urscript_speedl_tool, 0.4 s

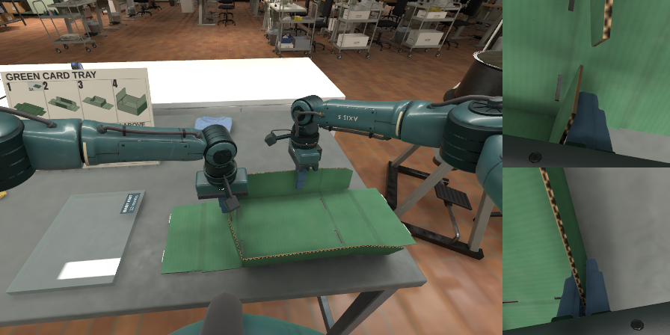R 135 450 445, 2 98 -17, -11 17 98, 2. L -65 454 363, -1 100 9, -99 0 -11, 0. Base. Head -6 41. Camera 489, 0 66 75, 100 0 0

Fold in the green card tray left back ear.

speedl(in_tool([0.000, 0.000, 0.000, 0.00, 0.00, 0.00]), a=5) # right
rq_move(255) # right
speedl(in_tool([0.011, -0.118, -0.006, 0.01, -0.29, 0.01]), a=5) # left
rq_move(254) # left
set_base([0.000, 0.000, 0.000])
set_head([0.00, 0.00])
